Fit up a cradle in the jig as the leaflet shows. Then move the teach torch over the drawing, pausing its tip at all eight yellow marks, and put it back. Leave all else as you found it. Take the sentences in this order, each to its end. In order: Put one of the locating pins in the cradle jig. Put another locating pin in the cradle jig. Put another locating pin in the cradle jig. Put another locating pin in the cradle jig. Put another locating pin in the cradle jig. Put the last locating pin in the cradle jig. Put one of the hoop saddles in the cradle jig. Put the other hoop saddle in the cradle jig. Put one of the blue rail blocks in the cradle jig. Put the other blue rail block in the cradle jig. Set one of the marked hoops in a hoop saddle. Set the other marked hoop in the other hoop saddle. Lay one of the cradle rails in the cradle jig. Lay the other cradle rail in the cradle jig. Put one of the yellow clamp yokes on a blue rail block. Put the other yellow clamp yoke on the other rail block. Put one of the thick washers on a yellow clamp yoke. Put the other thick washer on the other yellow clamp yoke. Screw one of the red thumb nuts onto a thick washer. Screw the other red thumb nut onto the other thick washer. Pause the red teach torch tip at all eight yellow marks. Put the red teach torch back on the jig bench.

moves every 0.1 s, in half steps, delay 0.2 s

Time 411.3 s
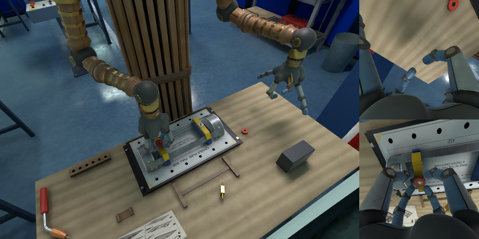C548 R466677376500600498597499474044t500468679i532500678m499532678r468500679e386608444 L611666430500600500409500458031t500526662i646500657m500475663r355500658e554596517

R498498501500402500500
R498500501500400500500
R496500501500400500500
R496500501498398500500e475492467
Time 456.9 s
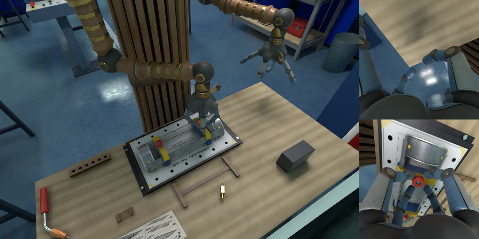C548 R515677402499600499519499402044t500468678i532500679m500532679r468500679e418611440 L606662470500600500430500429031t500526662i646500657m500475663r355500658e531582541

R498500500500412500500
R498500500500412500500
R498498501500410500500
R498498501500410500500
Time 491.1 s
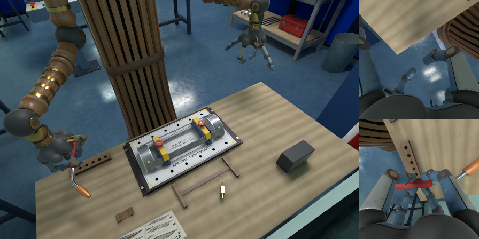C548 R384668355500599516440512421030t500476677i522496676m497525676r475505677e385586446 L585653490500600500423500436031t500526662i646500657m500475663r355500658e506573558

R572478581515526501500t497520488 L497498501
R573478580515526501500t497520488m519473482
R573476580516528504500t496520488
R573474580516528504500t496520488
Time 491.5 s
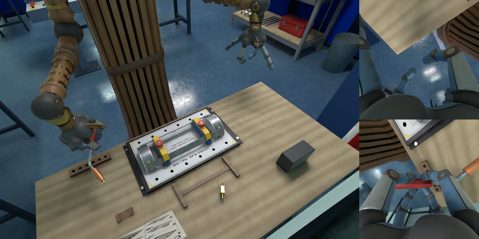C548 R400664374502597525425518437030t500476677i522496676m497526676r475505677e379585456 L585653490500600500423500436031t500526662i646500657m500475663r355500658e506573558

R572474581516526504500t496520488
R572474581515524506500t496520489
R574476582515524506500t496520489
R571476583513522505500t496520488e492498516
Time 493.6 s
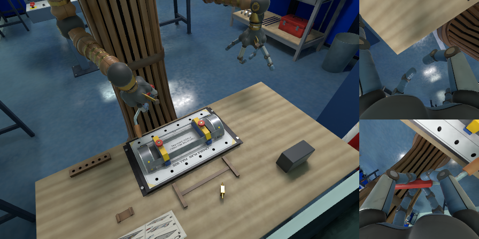C548 R449656422505587549403515483030t500476677i522496676m498525676r475506677e378584467 L585653490500600500423500436031t500526662i646500657m500475663r355500658e506573558

R496498500499500502500t496520488
Rt496520488
R500502496t496520488
R503508490500502500500t496520488
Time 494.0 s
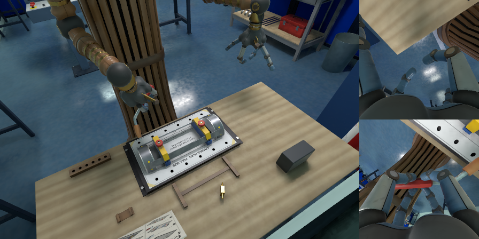C548 R448656422505587549403515483030t500476677i522496676m498525676r475506677e378584467 L585653490500600500423500436031t500526662i646500657m500475663r355500658e506573558

R504512484t496520488
R504514484499502502500t496520488
R503514486499502502500t496520488m519472482
R501512489499502502500t496520488
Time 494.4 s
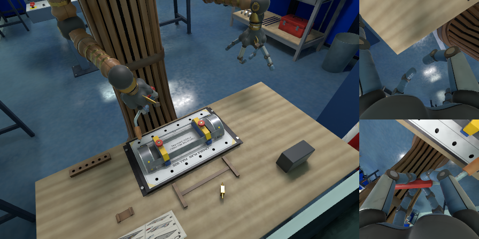C548 R450658419505587549402514484030t500476677i522496676m498525676r475506677e380585464 L585653490500600500423500436031t500526662i646500657m500475663r355500658e506573558

R498506495t496520488i475521483
Rt496520488
Rt496520488
Rt496520488
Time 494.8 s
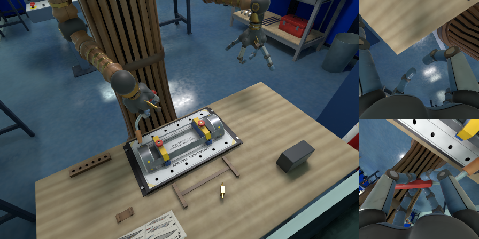C548 R450661417504587549402513485030t500476677i523496676m498526676r475506677e381585463 L585653490500600500423500436031t500526662i646500657m500475663r355500658e506573558

Rt496520488
Rt496520488
Rt496520488
R494494506t496520488
R490490515t496520488
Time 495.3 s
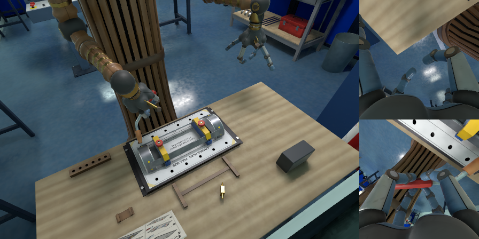C548 R450661417504587549402513485030t500476677i523496676m498526676r475506677e381585463 L585653490500600500423500436031t500526662i646500657m500475663r355500658e506573558

R489500521497500501500t496520488
R490516524493500501500t496520488m519472481
R492526523491500500500t496520488
R494528520488500501500t496520488
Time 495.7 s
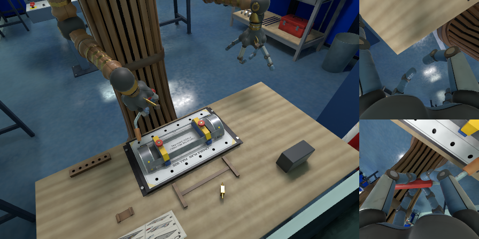C548 R449661421504588547402512485030t500476677i523496676m498526676r475506677e379584465 L585653490500600500423500436031t500526662i646500657m500475663r355500658e506573558

R493530517488500501500t496520488
R493530517488500501500t496520488
R494530520488500501500t496520488
R493530517488500501500t496520488
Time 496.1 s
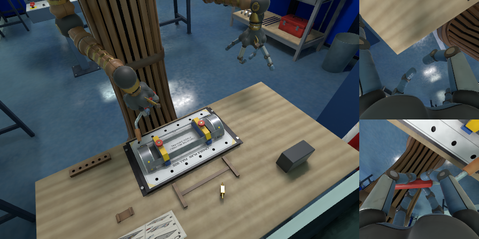C548 R448669425503592539402510484030t500476677i523496676m498526676r475506677e375583471 L585653490500600500423500436031t500526662i646500657m500475663r355500658e506573558

R494530515491500500500t496520488
R497528510491500500500t496520488
R501520498t496520488
R503510490t496520488
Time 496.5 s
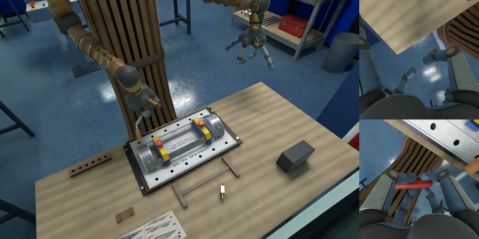C548 R448675428503594534402509483030t500476677i523496676m498526676r475506677e373582473 L585653490500600500423500436031t500526662i646500657m500475663r355500658e506573558

R504502488t496520488
Rt496520488
Rt496520488
Rt496520488
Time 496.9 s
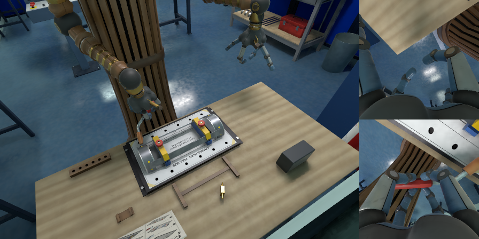C548 R449678426503595532402508483030t500476677i523496676m498526676r475506677e374582472 L585653490500600500423500436031t500526662i646500657m500475663r355500658e506573558

Rt496520488
Rt496520488
Rt496520488
R494492508t496520488
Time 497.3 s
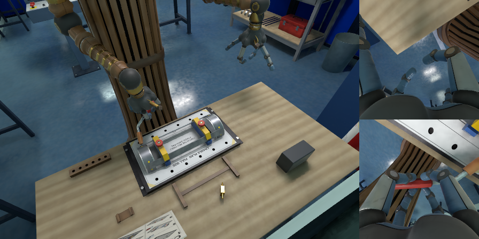C548 R449678426503595532402508483030t500476677i523496676m498526676r475506677e373582472 L585653490500600500423500436031t500526662i646500657m500475663r355500658e506573558

R491480518t496520488
R498474533500498500500t496520488
R512474545500494500500t496520488e483494507
R535482553500488500500t496520488
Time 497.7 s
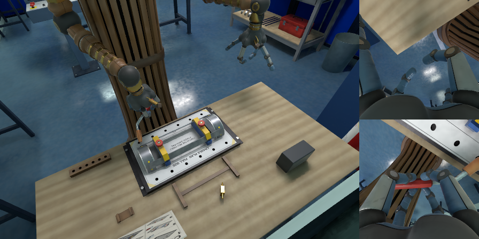C548 R448675429503595532402508483030t500476677i523496676m498526676r475506677e372582474 L585653490500600500423500436031t500526662i646500657m500475663r355500658e506573558

R560492554502484501500t496520488
R576494556502482501500t496520488
R584492558504478502500t496520488
R586492559504476500500t496520488
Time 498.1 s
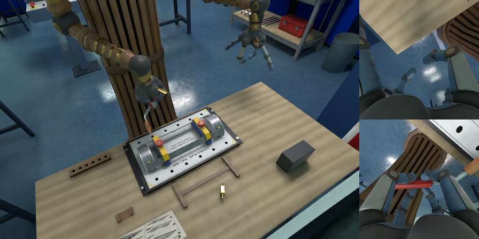C548 R460672443498595533404508472030t500476677i523496676m498526676r475506677e374583471 L585653490500600500423500436031t500526662i646500657m500475663r355500658e506573558

R586490559504474500500t496520488
R586488559507474499500t496520488
R586488555507474499500t496520488
R586490552507476499500t496520488
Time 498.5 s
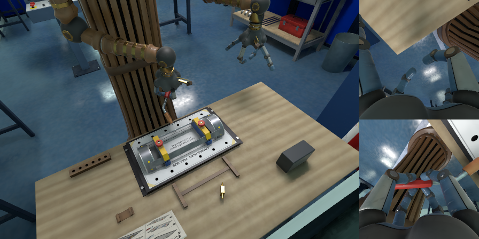C548 R477671455491594534411507456030t500476677i523496676m498526676r475506677e383585462 L585653490500600500423500436031t500526662i646500657m500475663r355500658e506573558

R585490549505480498500t496520488
R575492542506484497500t496520488
R565498532506488497500t496520488
R547508518504494497500t496520488
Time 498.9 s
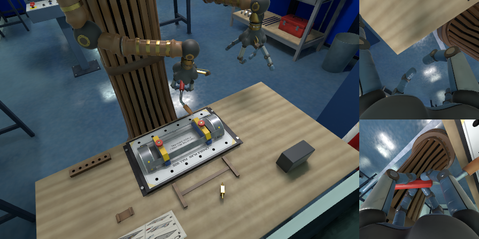C548 R496669466483592535420508441030t500476677i523496676m498526676r475506677e403585446 L585653490500600500423500436031t500526662i646500657m500475663r355500658e506573558

R530518503504498497500t496520488
R514516496t496520488
Rt496520488
R498498499t496520488
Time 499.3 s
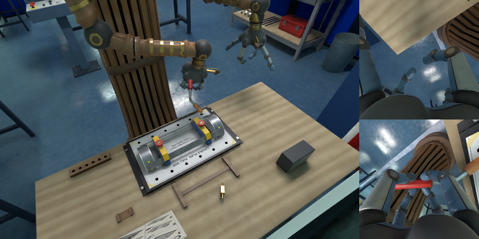C548 R506673469482591537423510437030t500476677i523496676m498526676r475506677e417582438 L585653490500600500423500436031t500526662i646500657m500475663r355500658e506573558

R497498501t496520488
R497498501498500499500t496520488
R502500496t496520488
R507502488499500497500t496520488
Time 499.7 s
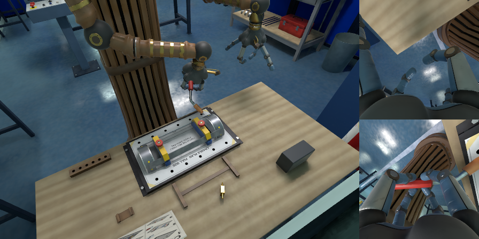C548 R506673469483591538423511437030t500476677i523496676m498526676r475506677e417582438 L585653490500600500423500436031t500526662i646500657m500475663r355500658e506573558

R507500486t496520488
R505500487499500497500t496520488
Rt496520488
Rt496520488
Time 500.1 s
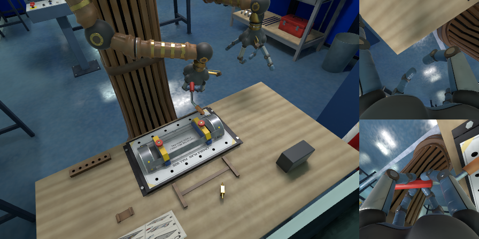C548 R508673466484591537423512437030t500476677i523496676m498526676r475506677e418582437 L585653490500600500423500436031t500526662i646500657m500475663r355500658e506573558

R497498501t496520488
Rt496520488
Rt496520488
Rt496520488
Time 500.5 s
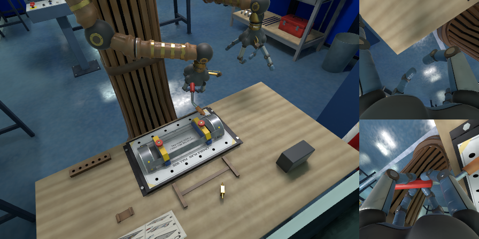C548 R508674466484592537423512437030t500476677i523496676m498526676r475506677e418582437 L585653490500600500423500436031t500526662i646500657m500475663r355500658e506573558

Rt496520488
R494492506t496520488
R489488512t496520488
R492480507t496520488
R499470497t496520488
R504462488t496520488
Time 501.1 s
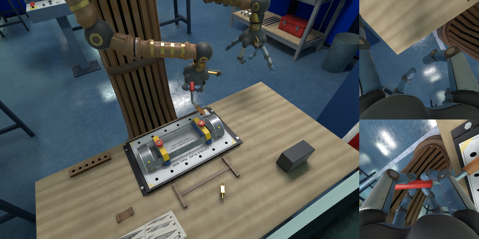C548 R507672467484591537423512437030t500476677i523496676m498526676r475506677e416583438 L585653490500600500423500436031t500526662i646500657m500475663r355500658e506573558

R505464487t496520488
R507468483t496520488
R507476479499500502500t496520488
R506488480t496520488
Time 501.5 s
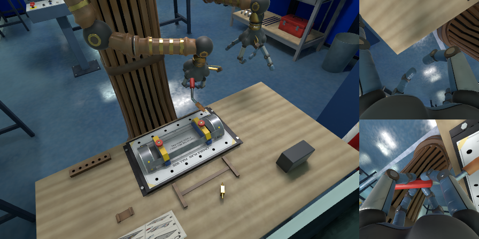C548 R508665465484592537423512437030t500476677i523496676m498526676r475506677e416582438 L585653490500600500423500436031t500526662i646500657m500475663r355500658e506573558

R506500485t496520488
R502504492t496520488
R499500497t496520488
Rt496520488
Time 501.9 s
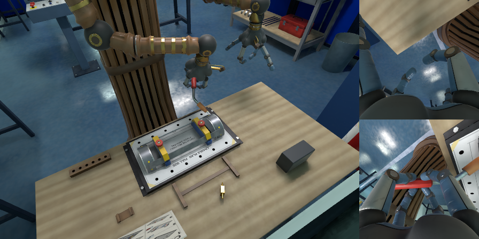C548 R510663461483591537423511437030t500476677i523496676m498526676r475506677e419582436 L585653490500600500423500436031t500526662i646500657m500475663r355500658e506573558

Rt496520488
Rt496520488
Rt496520488
Rt496520488
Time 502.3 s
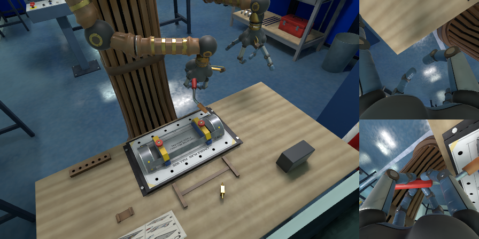C548 R510664461483592537423511437030t500476677i523496676m498526676r475506677e419582436 L585653490500600500423500436031t500526662i646500657m500475663r355500658e506573558

R494490503t496520488
R487478507499498497500t496520488
R477478506497490494500t496520488
R464486499495480493500t496520488
R454494489492472489500t496520488
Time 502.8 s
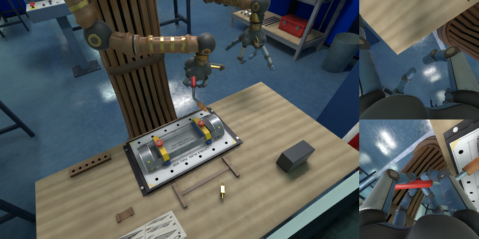C548 R508660461484592535425512435030t500476677i523496676m498526676r475506677e415583438 L585653490500600500423500436031t500526662i646500657m500475663r355500658e506573558

R448498479490468488500t496520488
R446502469490462488500t496520488
R448504457489460487500t496520488
R455508449488458489500t496520488
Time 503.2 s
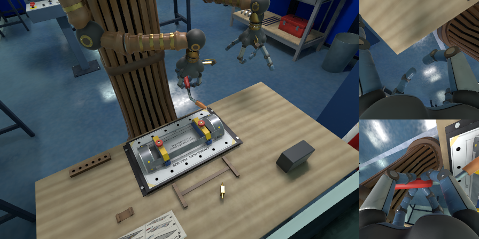C548 R498660456486595526445514418030t500476677i523496676m498526676r475506677e404585445 L585653490500600500423500436031t500526662i646500657m500475663r355500658e506573558

R460510443487458491500t496520488
R464510436487458491500t496520488
R466512432486458493500t496520488
R472512429488458493500t496520488
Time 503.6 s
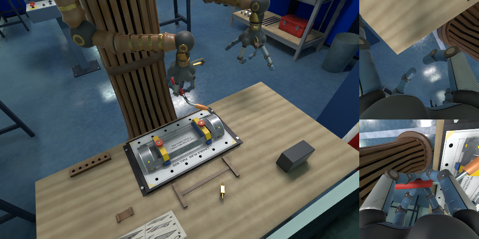C548 R490662445487598516470511405030t500476677i523496676m498526676r475506677e397586451 L585653490500600500423500436031t500526662i646500657m500475663r355500658e506573558

R479508423487458495500t496520488
R483506421486458497500t496520488
R488506421486456497500t496520488
R495502420486456497500t496520488
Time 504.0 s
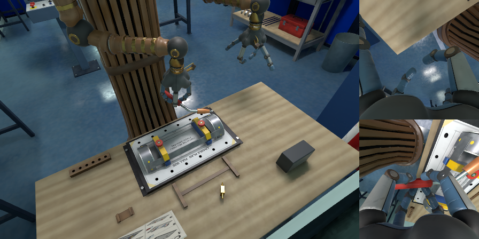C548 R485665428489599503503503400030t500476677i523496676m498526676r475506677e392586454 L585653490500600500423500436031t500526662i646500657m500475663r355500658e506573558

R501500421485458499500t496520488
R507496422484458501500t496520488
R513492423486458501500t496520488
R520488424485458503500t496520488
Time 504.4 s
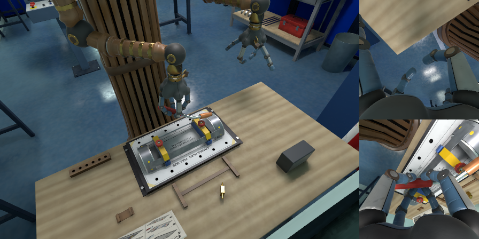C548 R485666408492599488539492408030t500476677i523496676m498526676r475506677e393586452 L585653490500600500423500436031t500526662i646500657m500475663r355500658e506573558

R525486427485458503500t496520488
R529484429486460506500t496520488
R531482428485460508500t496520488
R538482432485460508500t496520488
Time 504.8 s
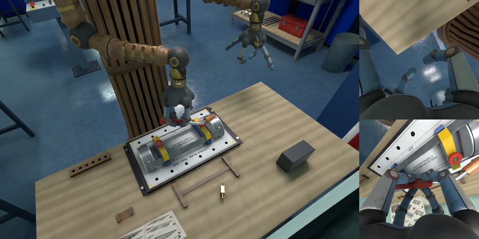C548 R491663391493597476567486427030t500476677i523496676m498526676r475506677e399586446 L585653490500600500423500436031t500526662i646500657m500475663r355500658e506573558

R546482438485460508500t496520488
R551478443484460509500t496520488
R553476447485460510500t496520488
R555478452484462512500t496520488
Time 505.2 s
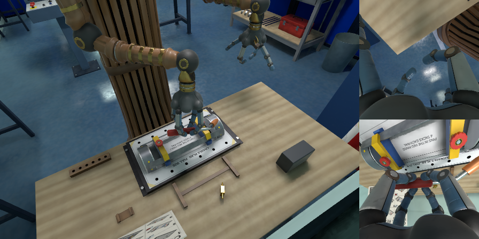C548 R500660377496593464585485449030t500476677i523496676m498526676r475506677e405585440 L585653490500600500423500436031t500526662i646500657m500475663r355500658e506573558

R555482457484464512500t496520488
R549486467487466511500t496520488
R543488478490472510500t496520488
R530500486492482507500t496520488
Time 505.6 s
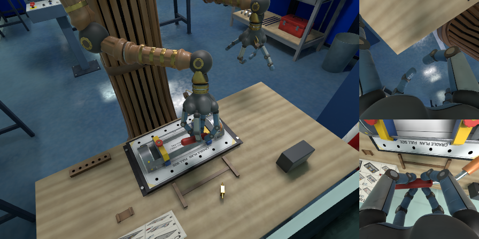C548 R512656366498588453597490478030t500476677i523496676m498526676r475506677e414582432 L585653490500600500423500436031t500526662i646500657m500475663r355500658e506573558

R514514494494490503500t496520488
R503514499497494501500t496520488
R499504502t496520488
Rt496520488
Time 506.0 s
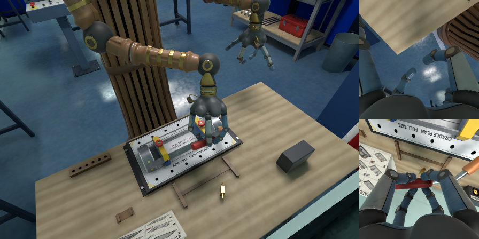C548 R519658363499585448599496491030t500476677i523496676m498526676r475506677e421580428 L585653490500600500423500436031t500526662i646500657m500475663r355500658e506573558

Rt496520488
Rt496520488
R494500506t496520488
R490502515502502501500t496520488
R491504518t496520488
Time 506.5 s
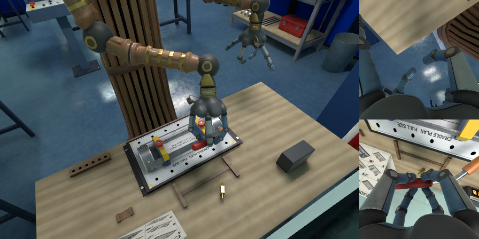C548 R519658363500585448599495491030t500476677i523496676m498526676r475506677e420580428 L585653490500600500423500436031t500526662i646500657m500475663r355500658e506573558

R493504514t496520488
R494502508t496520488
Rt496520488
Rt496520488
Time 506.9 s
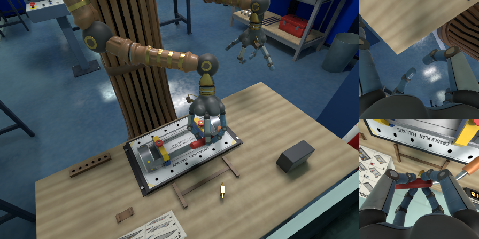C548 R517660366498586449599496490030t500476677i523496676m498526676r475506677e419581429 L585653490500600500423500436031t500526662i646500657m500475663r355500658e506573558

Rt496520488
Rt496520488
Rt496520488
Rt496520488
R500494496t496520488
R507490488t496520488
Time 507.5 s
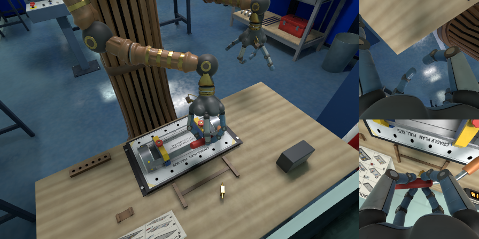C548 R517660366499586449599496490030t500476677i523496676m498526676r475506677e419581429 L585653490500600500423500436031t500526662i646500657m500475663r355500658e506573558

R509498480503502499500t496520488
R503516477505502498500t496520488
R500526479507500495500t496520488
R500528482508500493500t496520488
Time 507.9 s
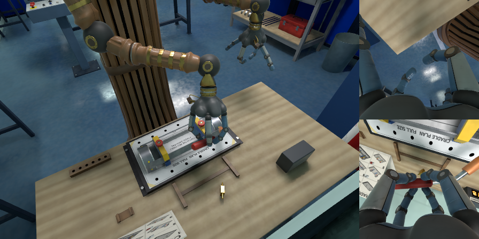C548 R519660363498586450599496489030t500476677i523496676m498526676r475506677e422579426 L585653490500600500423500436031t500526662i646500657m500475663r355500658e506573558

R499528486510500494500t496520488
R499528486510500494500t496520488
R499530484508500493500t496520488
R498530483507500495500t496520488
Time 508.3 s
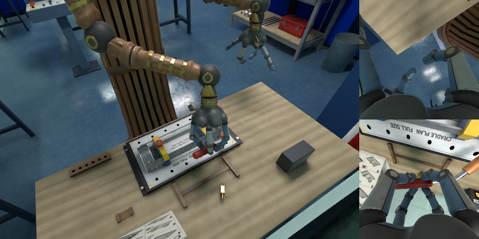C548 R520667359501589455599493489030t500476677i523496676m498526676r475506677e424578424 L585653490500600500423500436031t500526662i646500657m500475663r355500658e506573558

R497530489507500495500t496520488
R496528495506500497500t496520488
R492518502504500497500t496520488
R492506511t496520488
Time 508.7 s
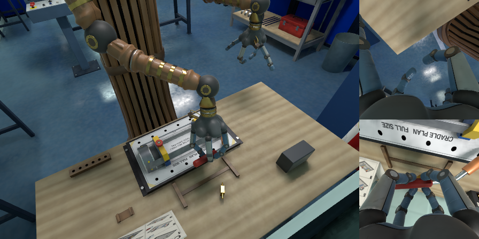C548 R520676356504592460599491488030t500476677i523496676m498526676r475506677e426576421 L585653490500600500423500436031t500526662i646500657m500475663r355500658e506573558

R492500511t496520488
Rt496520488
Rt496520488
Rt496520488
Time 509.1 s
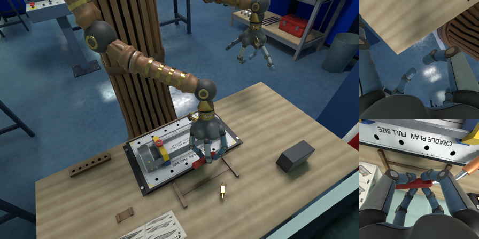C548 R519677357505592461599490488030t500476677i523496676m498526676r475506677e425577422 L585653490500600500423500436031t500526662i646500657m500475663r355500658e506573558

Rt496520488
Rt496520488
Rt496520488
R498490495t496520488
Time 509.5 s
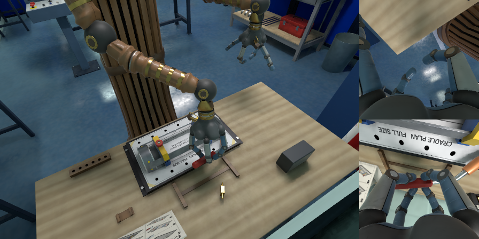C548 R519678357505592461599490488030t500476677i523496676m498526676r475506677e425577422 L585653490500600500423500436031t500526662i646500657m500475663r355500658e506573558

R499480484t496520488
R492472468500498500500t496520488
R478470457t496520488
R451476451498496499500t496520488
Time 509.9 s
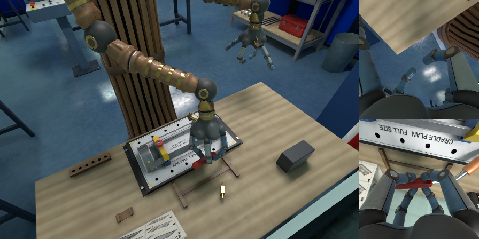C548 R519676355505592461599490488030t500476677i523496676m498526676r475506677e425577421 L585653490500600500423500436031t500526662i646500657m500475663r355500658e506573558

R426486452497496501500t496520488
R412492453497496501500t496520488
R409492450497494501500t496520488
R407494449496492503500t496520488
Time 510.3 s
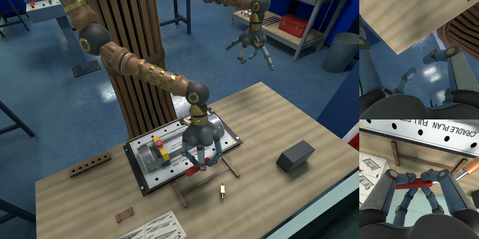C548 R507671343505592460599490491030t500476677i523496676m498526676r475506677e415580423 L585653490500600500423500436031t500526662i646500657m500475663r355500658e506573558

R410492448495492502500t496520488
R408492447495494502500t496520488
R405492445496494503500t496520488
R403492444496494503500t496520488
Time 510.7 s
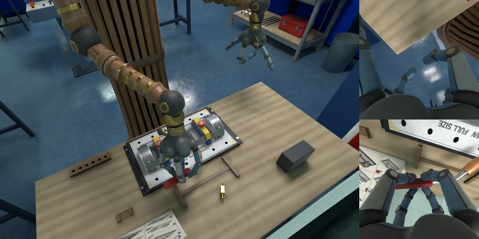C548 R487670331507591458600491497030t500476677i523496676m498526676r475506677e405583428 L585653490500600500423500436031t500526662i646500657m500475663r355500658e506573558

R408490442495494502500t496520488
R409488445496494503500t496520488
R408488451497496501500t496520488
R415494459497496501500t496520488
